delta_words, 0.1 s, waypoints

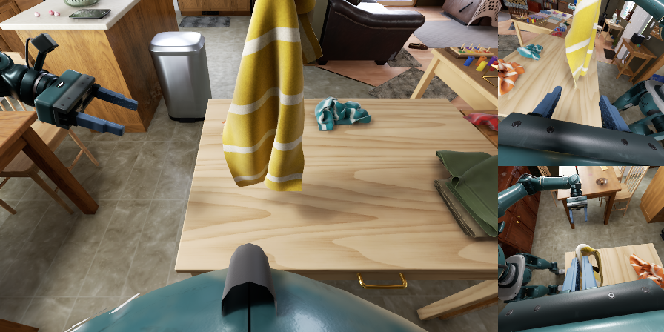R 62 47 403, -68 73 -3, -10 -5 99, 6. L -246 284 388, 91 42 0, 0 0 -100, 70. Base. Head 0 48. Camera 1419, 0 74 67, 100 0 0

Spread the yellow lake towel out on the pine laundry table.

R left 2 down 5 near 3 tipaway 3 ccw 10 tipright 6 open 1 L left 1 tipaway 0 B500500500 E504498
